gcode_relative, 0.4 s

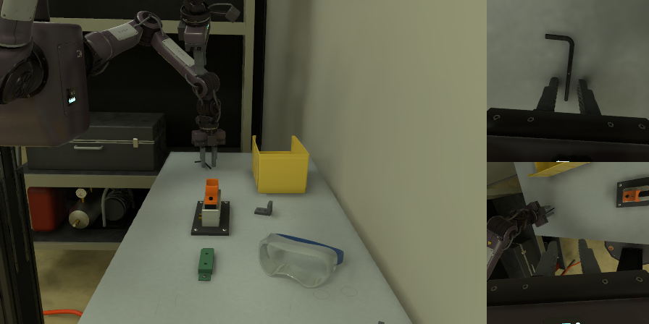R 433 65 381, 4 50 -87, -7 -86 -50, 30. L 436 397 12, -1 -1 -100, 94 34 -1, 28. Base. Camera 505 -1014 460, 4 95 -30, 100 -3 2

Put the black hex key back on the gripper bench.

T1 G91 G1 X0.3 Y0.2 Z-0.1
T2 G91 G1 X0.7 Y-0.8 Z12.2 A0.0 B0.0 C0.0 S28.4
